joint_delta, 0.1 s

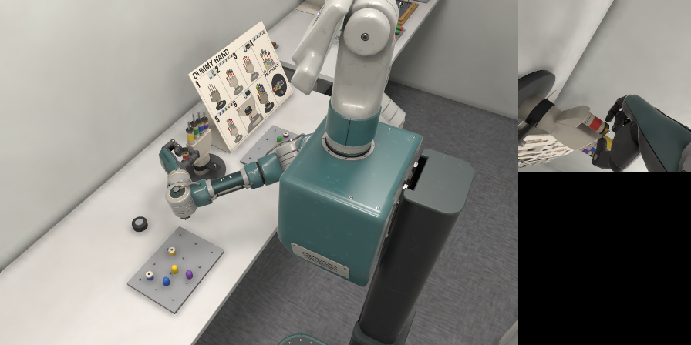R joints 32 19 -60 75 -53 -94 11, 591 -231 915, 9 -100 1, 100 9 2, 18, tips 17 24 106, 17 70 108, 7 43 73, -10 42 63, -22 39 58. Torso joints 776. Base. Camera -84 516 1809, 35 -61 -71, -87 -50 0

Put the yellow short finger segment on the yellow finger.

Rt500500500i500500500m500500500r500499502l500500502 B500500500
